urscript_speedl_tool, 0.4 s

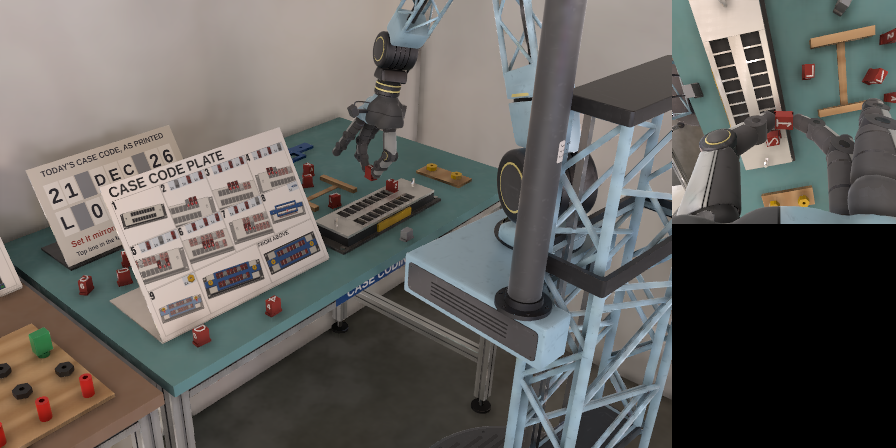R 83 723 1624, -18 98 -10, -54 -1 84, 18, tips 0 -22 175, 30 108 170, 0 20 177, -30 95 176. Base. Camera 830, 0 48 88, 100 0 0

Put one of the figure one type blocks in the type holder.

speedl(in_tool([-0.077, -0.048, 0.047, 0.11, 0.01, -0.51]), a=5)
rq_move(249)
set_thumb([0.000, 0.000, 0.000])
set_index([0.000, 0.000, 0.000])
set_middle([0.000, 0.000, 0.000])
set_ring([0.000, 0.000, 0.000])
set_base([0.000, 0.000, 0.000])
